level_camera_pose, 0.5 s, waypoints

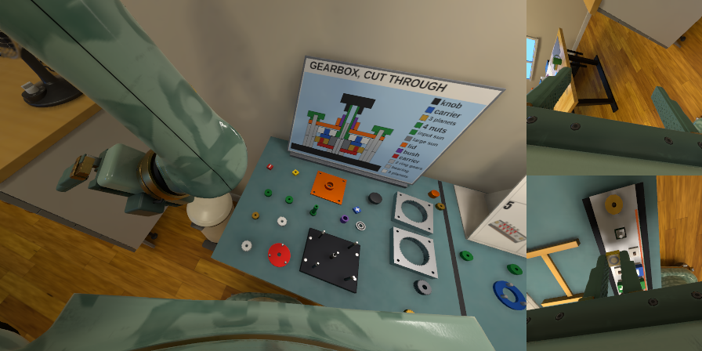R 769 478 -159, 0 100 2, -37 1 -93, 17. L -232 264 144, -85 53 7, 53 83 17, 110. Base. Camera 1311, 0 83 56, 100 0 0
R692619210500600502463501407017 L442566286415553507553583517110 B500500500

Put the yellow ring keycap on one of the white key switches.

R691622211500600501464501407000
